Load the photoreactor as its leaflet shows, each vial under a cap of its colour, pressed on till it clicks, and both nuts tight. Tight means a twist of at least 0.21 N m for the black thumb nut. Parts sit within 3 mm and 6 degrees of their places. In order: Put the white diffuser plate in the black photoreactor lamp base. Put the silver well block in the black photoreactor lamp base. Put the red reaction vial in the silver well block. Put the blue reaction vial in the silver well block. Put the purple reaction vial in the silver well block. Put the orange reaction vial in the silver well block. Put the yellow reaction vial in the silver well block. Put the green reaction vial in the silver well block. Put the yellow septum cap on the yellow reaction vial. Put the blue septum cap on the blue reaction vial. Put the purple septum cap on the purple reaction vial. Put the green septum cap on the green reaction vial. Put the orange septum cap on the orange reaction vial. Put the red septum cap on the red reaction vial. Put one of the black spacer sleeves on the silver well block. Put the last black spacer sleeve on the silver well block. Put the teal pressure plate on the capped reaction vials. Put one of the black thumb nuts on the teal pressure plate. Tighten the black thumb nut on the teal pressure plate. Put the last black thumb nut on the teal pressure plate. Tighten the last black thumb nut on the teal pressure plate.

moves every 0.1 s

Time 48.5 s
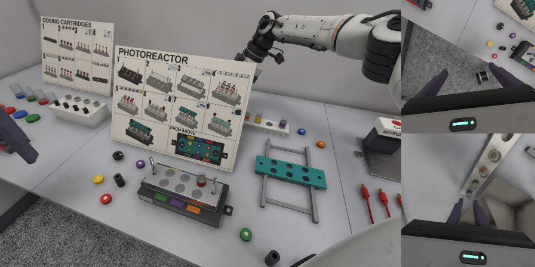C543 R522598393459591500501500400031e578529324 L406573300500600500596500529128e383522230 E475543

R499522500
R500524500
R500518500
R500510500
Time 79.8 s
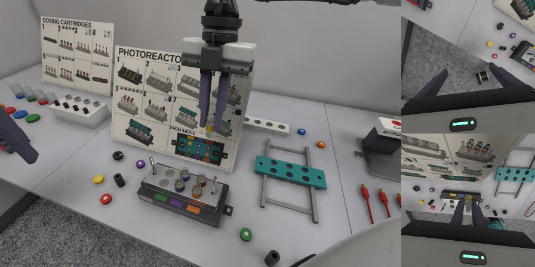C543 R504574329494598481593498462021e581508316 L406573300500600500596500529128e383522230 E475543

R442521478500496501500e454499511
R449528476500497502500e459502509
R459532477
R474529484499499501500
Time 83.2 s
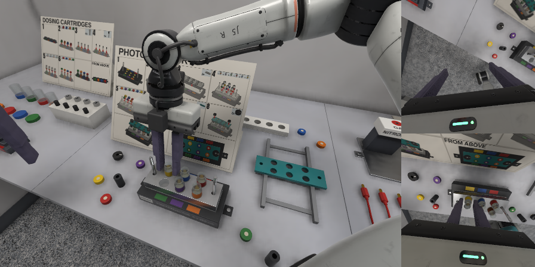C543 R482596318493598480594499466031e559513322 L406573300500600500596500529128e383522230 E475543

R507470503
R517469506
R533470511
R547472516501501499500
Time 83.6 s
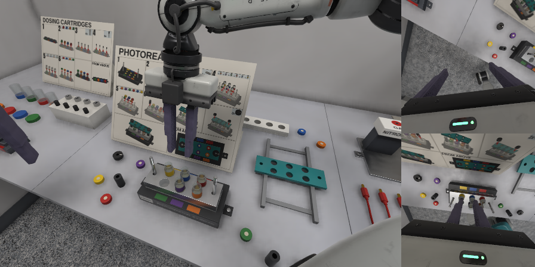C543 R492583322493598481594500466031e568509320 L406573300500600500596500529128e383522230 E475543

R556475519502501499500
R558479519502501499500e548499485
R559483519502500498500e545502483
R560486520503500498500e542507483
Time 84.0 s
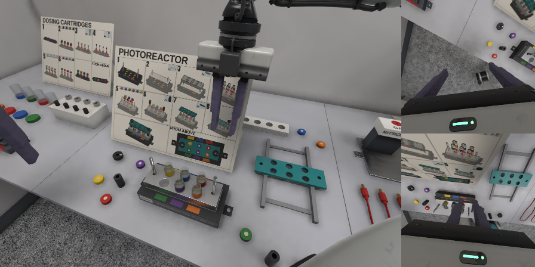C543 R517574330494599484594500465031e589509314 L406573300500600500596500529128e383522230 E475543

R560489524503501498500e538512484
R558492529503501497500e531513486
R553495537504500497500e521511490
R547497544504499497500e511507495
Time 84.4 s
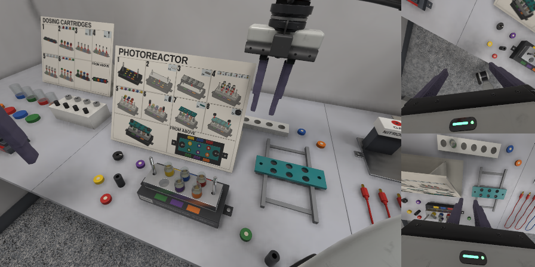C543 R541571344495599490593501464031e603515308 L406573300500600500596500529128e383522230 E475543

R538502551504499497500e498503503
R527508557504499497500
R510517559505499497500
R494526557505499498500
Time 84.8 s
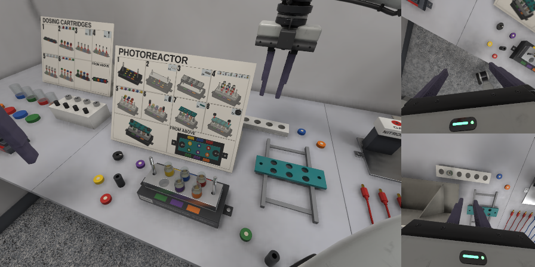C543 R549575368498600495594500466031e598516312 L406573300500600500596500529128e383522230 E475543

R480534551504500498500
R472538545504500498500
R469539537504499499500
R471538530
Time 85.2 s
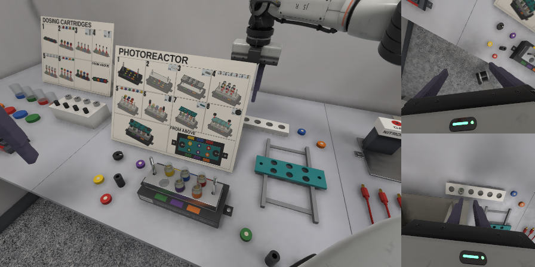C543 R538591385499600498594500466031e580521322 L406573300500600500596500529128e383522230 E475543

R479531520
R487522511502500499500
R494512505
hold
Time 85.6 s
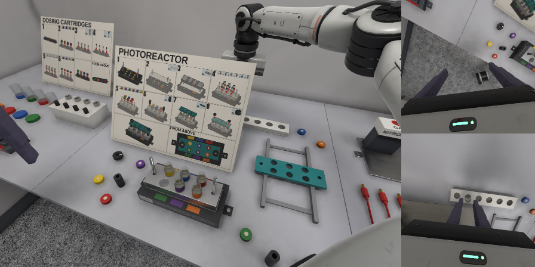C543 R533599390500600499594499466031e570526325 L406573300500600500596500529128e383522230 E475543

hold
hold
hold
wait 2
R500511500
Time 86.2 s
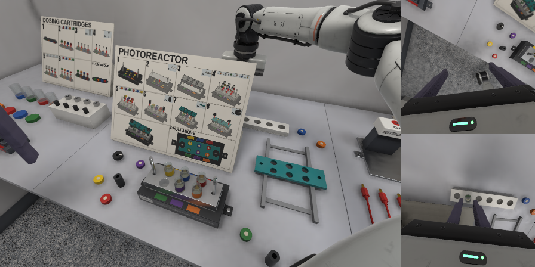C543 R533599390500600500594500466031e571526325 L406573300500600500596500529128e383522230 E475543

R500522500
R500524500500499500500
R499518501
R499509500
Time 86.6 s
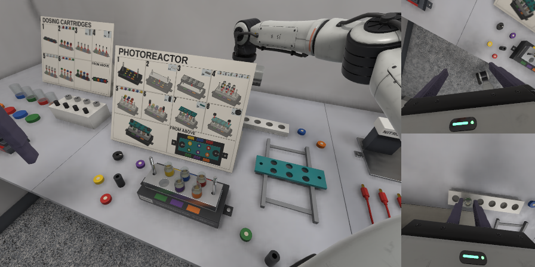C543 R533608390500600500594500467031e571530326 L406573300500600500596500529128e383522230 E475543

hold
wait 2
R500500500500500500469
hold
hold
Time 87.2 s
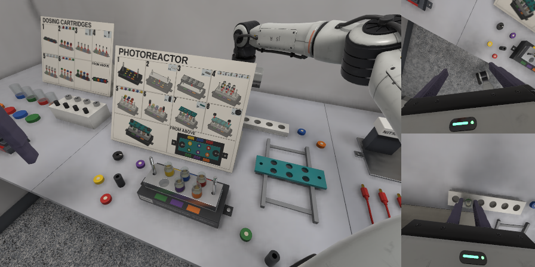C543 R533608390500600500594500467030e571530326 L406573300500600500596500529128e383522230 E475543

hold
hold
hold
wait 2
R500489500e501492497
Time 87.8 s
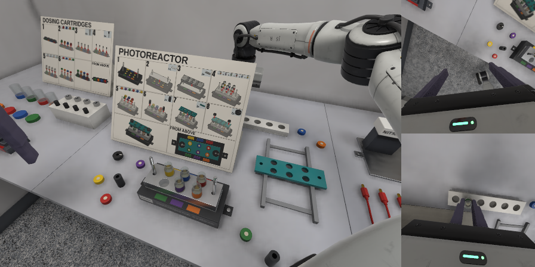C543 R533608390500600500594500467021e571530326 L406573300500600500596500529128e383522230 E475543

R502475499e503486496
R510463493e514481493
R520457485e527477488
R528454477e538476482
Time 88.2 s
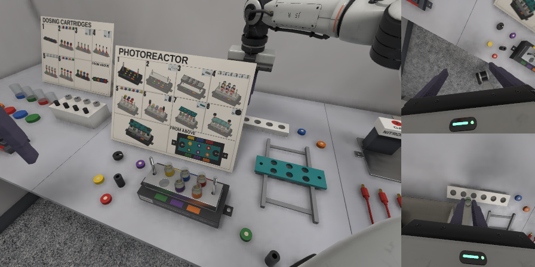C543 R539591386500600501594500467021e577522323 L406573300500600500596500529128e383522230 E475543

R531454469
R528456460
R522460453499500500500
R507469446499498500500
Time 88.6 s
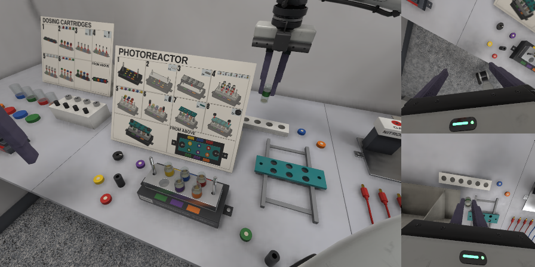C543 R549573368499600502595501467021e597515312 L406573300500600500596500529128e383522230 E475543

R492480441498496500500
R477490441498495499500e512495488
R465497444498495500500e501491495
R456502449498495500500e490488502
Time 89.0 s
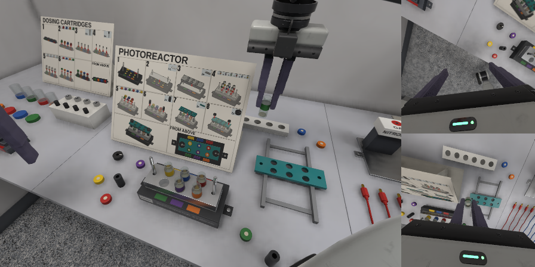C543 R538570343500600501597500474021e604513307 L406573300500600500596500529128e383522231 E475543

R451505454498494500500e479485508
R446506459499493500500e469481511
R442505463499493501500
R440506467499494501500
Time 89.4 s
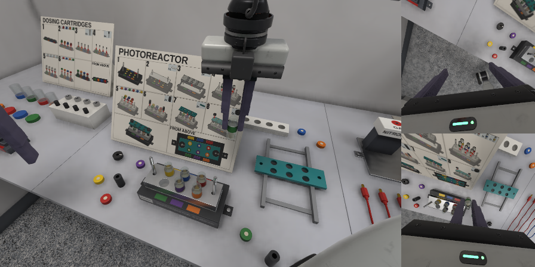C543 R516572326501600501599499484021e591505311 L406573300500600500596500529128e383522231 E475543

R438508471499494501500
R437511475499494501500e442487511
R438517477499495501500e441492508
R445528481
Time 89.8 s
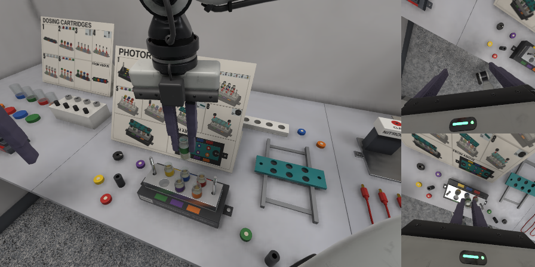C543 R490578315502600500600498492021e567500315 L406573300500600500596500529128e383522231 E475543

R455536484
R472534491
R487526496
R496515498
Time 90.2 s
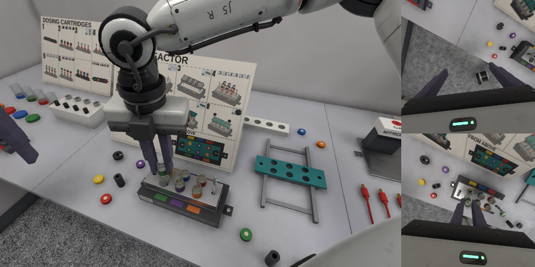C543 R480590311501600500600499492021e553504317 L406573300500600500596500529128e383522230 E475543

hold
R499501500
hold
hold
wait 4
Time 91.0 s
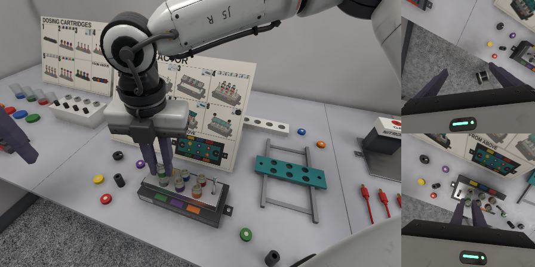C543 R480591311500600500600500492021e552504318 L406573300500600500596500529128e383522230 E475543

R499505500
R498509500
R499509500
R499508500
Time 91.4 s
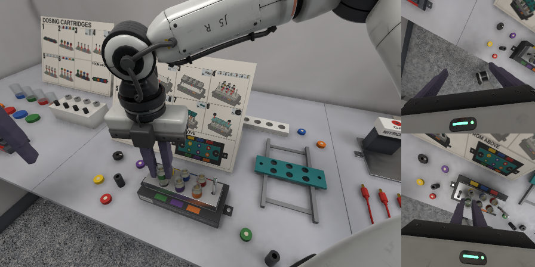C543 R480594311501600500600499492021e551506318 L406573300500600500596500529128e383522230 E475543

R500511500
R500513500
R500511500
R500508499
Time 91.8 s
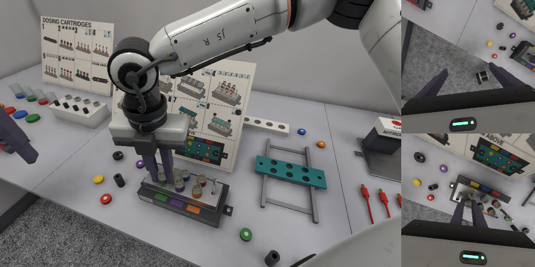C543 R480598311500600500600500492021e550508319 L406573300500600500596500529128e383522230 E475543

hold
R500501500
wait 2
R500500500500500500514
R500500500500500500510
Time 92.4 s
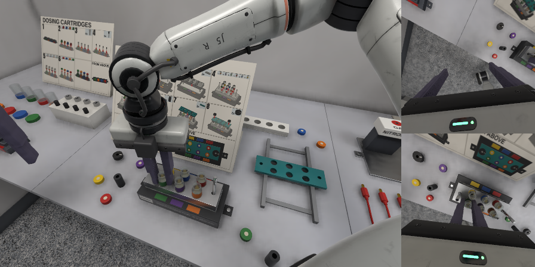C543 R480600311500600500600500492021e550508319 L406573300500600500596500529128e383522230 E475543

hold
hold
hold
hold
hold
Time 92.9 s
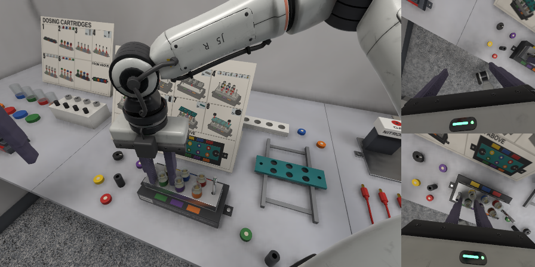C543 R480600311500600500600500492035e550508319 L406573300500600500596500529128e383522230 E475543

R500500500500500500506
hold
hold
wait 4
R500489500 L512495511500502500460
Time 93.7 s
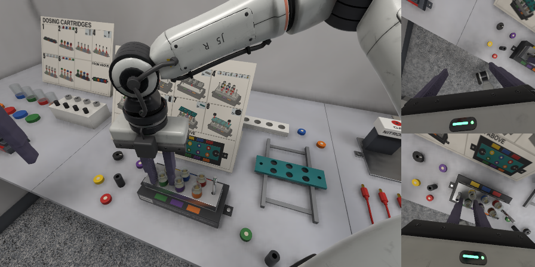C543 R480599311501600500600499492031e550508319 L406573301500600500596500529128e383522230 E475543

R502476500 L525494522500506500460
R508469503 L534511529500511500460
R517468507 L536534531500514500460
R533471514500500500500 L532551529500513500460
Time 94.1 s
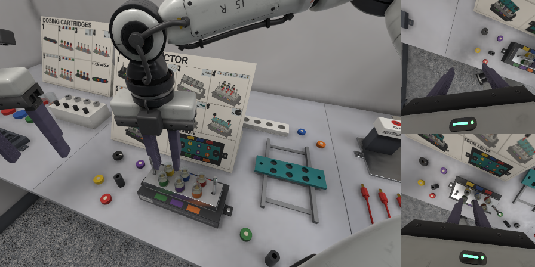C543 R485586314500600500600500492031e557504318 L421581313500600499599500512076e390524244 E475543

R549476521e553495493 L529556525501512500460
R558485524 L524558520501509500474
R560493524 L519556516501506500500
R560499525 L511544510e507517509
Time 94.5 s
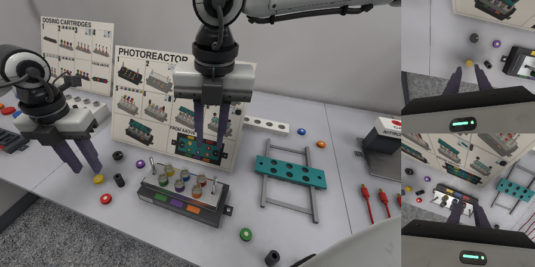C543 R510580324499600500600501492031e581505315 L430606321500600499600500500039e397535254 E475543

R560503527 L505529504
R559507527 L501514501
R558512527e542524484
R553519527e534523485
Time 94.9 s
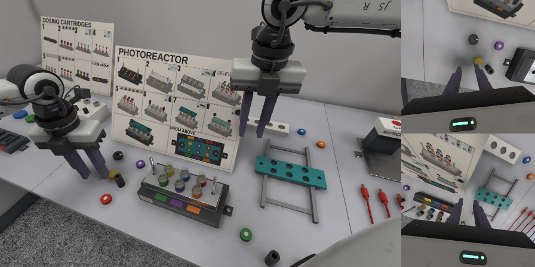C543 R535584336499600500600501492031e603516309 L431611322500600500600500501039e397538255 E475543

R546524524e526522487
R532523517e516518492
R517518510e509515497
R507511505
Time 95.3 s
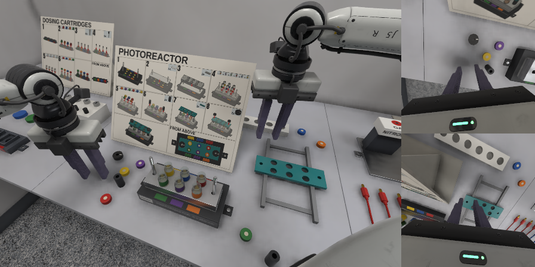C543 R546593342500600499600500492031e611524305 L431611322500600500600500501039e397538255 E475543

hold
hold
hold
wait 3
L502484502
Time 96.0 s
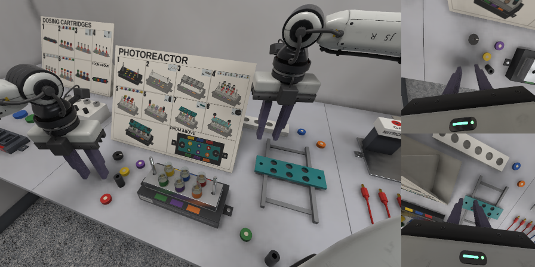C543 R547593343500600500600500492031e611525305 L431611322500600500600500501039e397538255 E475543

L506468504
L521465511
L534477516
L535504514
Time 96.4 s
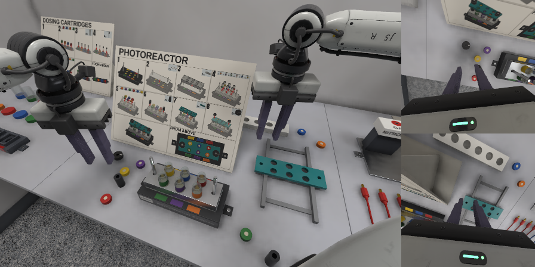C543 R546593343500600500600500492031e611525305 L439599327501600500600499501039e404532260 E475543

L527529508
L515534504
L506524502
L501512500
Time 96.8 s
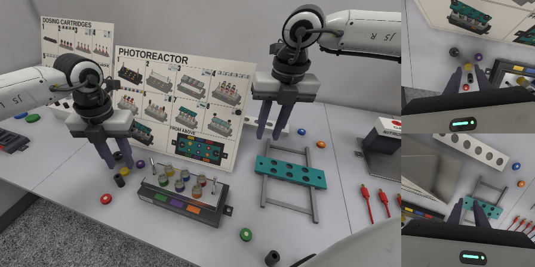C543 R546593343500600500600500492031e611525305 L447610329500600500600500501039e409538264 E475543

hold
hold
hold
hold
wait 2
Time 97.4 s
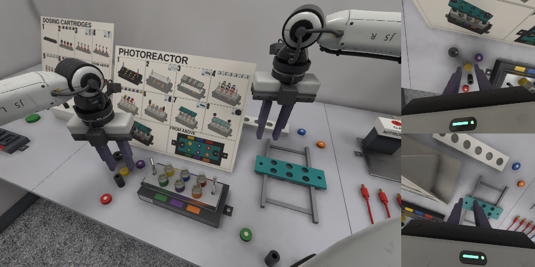C543 R546593343500600500600500492031e611525305 L447611329500600500600500501039e409539264 E475543

L500510500
L500519501
L500515501
L500505500
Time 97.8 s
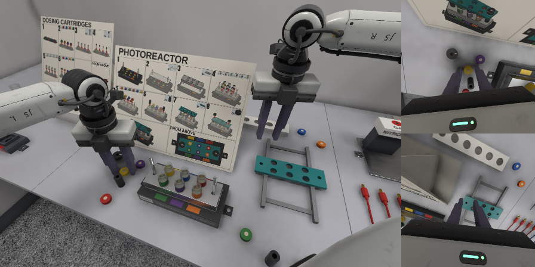C543 R547593343500600500600500492031e611525305 L447616329500600500600500501039e409541264 E475543

hold
hold
L500500500500500501460
hold
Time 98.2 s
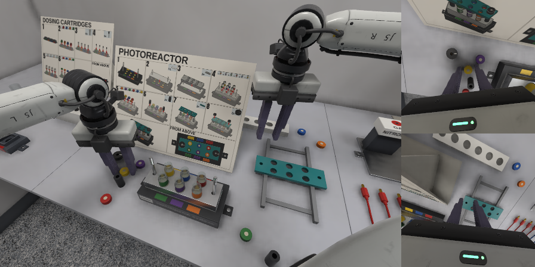C543 R546593343500600500600500492031e611525305 L447616329500600500600500501039e409541264 E475543

L500500500500500500500
hold
hold
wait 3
R510489506499500500509 L502485499
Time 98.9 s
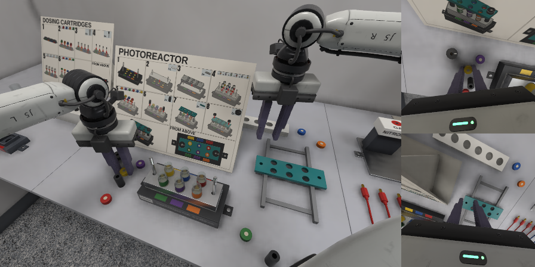C543 R546593343500600500600500492031e611525305 L447616329500600500600500501024e409541264 E475543

R522480513497501500500 L505469499500501500500
R536484521495502501500 L514454497500502500500
R545496528493503501500 L523448494500504500500
R549508532492503501500 L531447491499506500500
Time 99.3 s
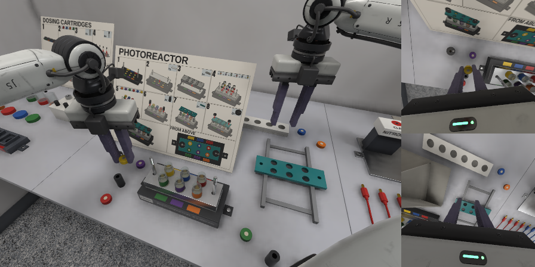C543 R561587352499600493599501489040e614526303 L452598328500600501600500497024e411532264 E475543

R548517533492503500500e493500507 L537451490499508500500
R545525533493503500500 L544460488499513500500
R543531532495502500500 L548472486500518500500
R539536528497502500500 L547496485500517500500
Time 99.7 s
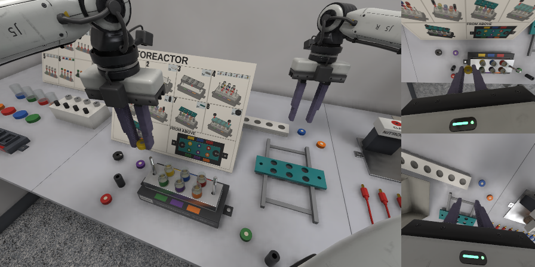C543 R580597366496598481599501485040e609528308 L471581323500600501598500478024e421523267 E475543

R533537523499501499500e485515517 L540518487499513500500
R523530516499500499500e488515511 L525526491499507499500
R512522510 L510522496
R504511504 L502512499
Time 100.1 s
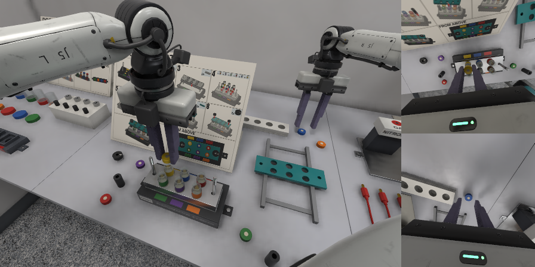C543 R590610373496598478599501483040e603534314 L483589319500600500594500466024e426527270 E475543

R501504501 L500504500500500500500
hold
hold
hold
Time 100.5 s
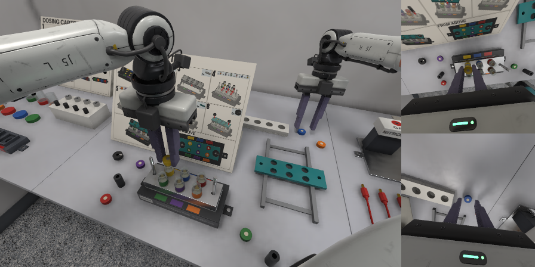C543 R591611373496598479599500484040e603534314 L483590319500600500594500466024e426528270 E475543

hold
hold
R499510499500501500500 L499504500
R498519499 L498508499501500500500
R499515499 L498510499
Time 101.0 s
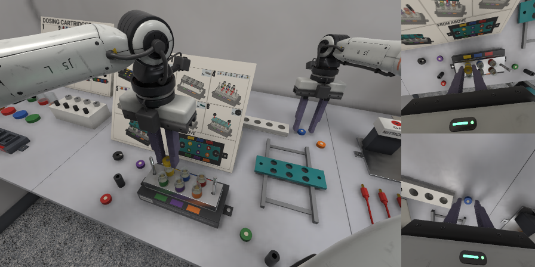C543 R590615373496598479599500483040e603535314 L482592319500600500594500466024e425528270 E475543

L499510500
L500509500
L500508500
hold
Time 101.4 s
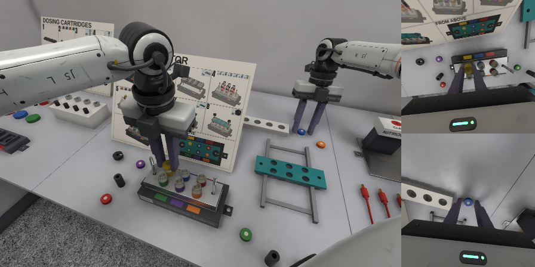C543 R590616373496598479599500483040e603536314 L482595319500600501594500467024e424530271 E475543

hold
hold
R500501500500500499460 L500506500500500500514
L500506500500500500507
R500500501500500500500
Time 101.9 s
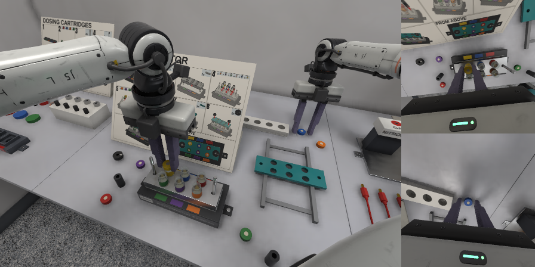C543 R590616373497598479599499483040e603536314 L482595319500600501594500467028e424530270 E475543

hold
hold
hold
hold
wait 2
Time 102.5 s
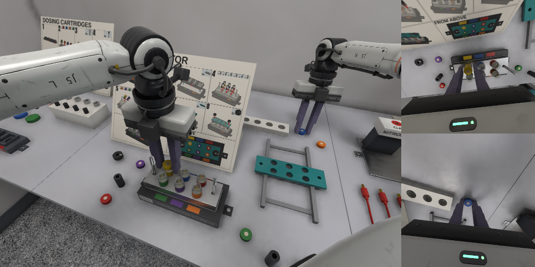C543 R590616373497598479599500483024e603536314 L482596319500600501594500467031e424530270 E475543

hold
R493488494 L500487499e500490498
R485476486500501500500 L498474494
R474469474 L491466480
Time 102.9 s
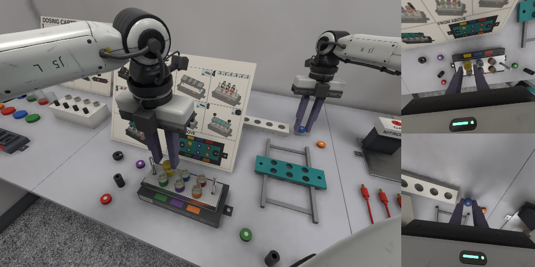C543 R586609369497598480598500482024e606534311 L481589316500600501594500466031e424527269 E475543

R463468465 L482467466499499500500
R457468461499501500500 L469475459
R456470460499502501500 L458486458
R455472460499502501500e505492493 L451496460
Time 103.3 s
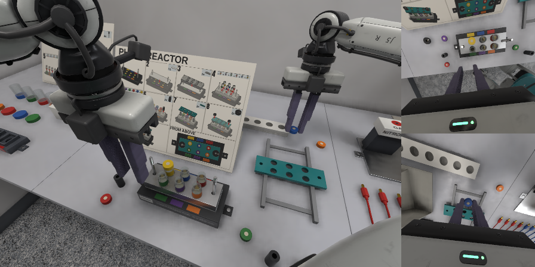C543 R568596352496598481598500480024e614531304 L467580299500600501594500467031e407521259 E475543

R453473461498503501500 L448501463e452503460
R450476463498503501500 L447507466e455507457
R447480465498504500500 L447512468e459512455
R443484470499505500500 L452520469e465517456
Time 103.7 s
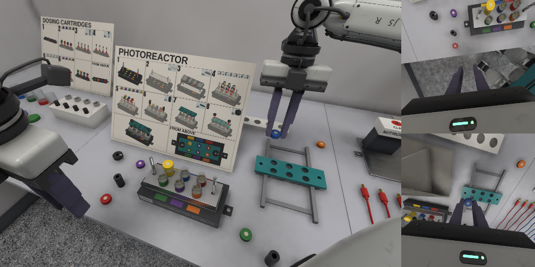C543 R546586336496598481597499475024e611526305 L445583284500600501595500467031e388525240 E475543

R439489474499506501500 L461526472499501500500e472518459
R437493476499505502500 L475525481
R437497476499504501500 L487519489
R437502476499503501500 L495511495
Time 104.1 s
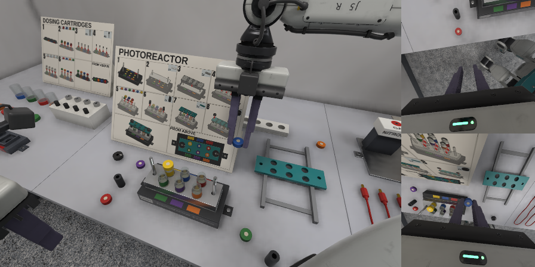C543 R520584325495598481595499469024e597517313 L435593277501600501594500466031e379532227 E475543

R438506476
R441509478499502502500e452489515
R446511481
R461512486
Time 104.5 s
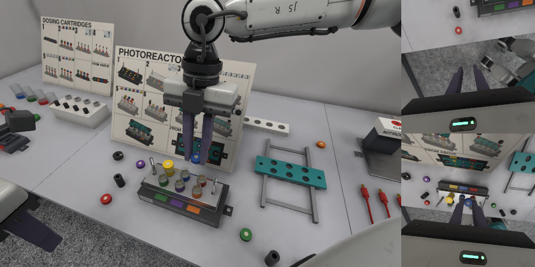C543 R497587316494598480594499467024e577512320 L435593277500600500594500466031e379532227 E475543

R476511492
R488507497
hold
hold
hold
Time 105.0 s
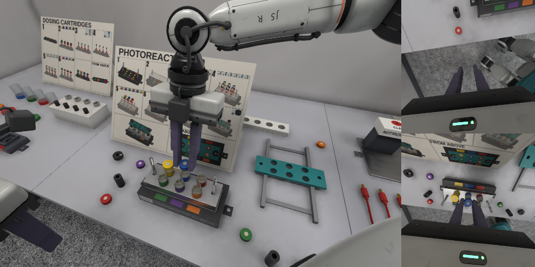C543 R492590315493598480594500467024e571513321 L435593277500600500594500466031e379532227 E475543

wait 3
R499504500500500499500
R498509500
R498510500
R500509500
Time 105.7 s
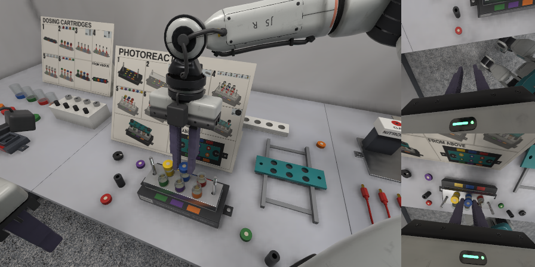C543 R492593315494598480594499467024e570514322 L435593277500600500594500466031e379532227 E475543

R501509500
R501511500
R500510500
hold
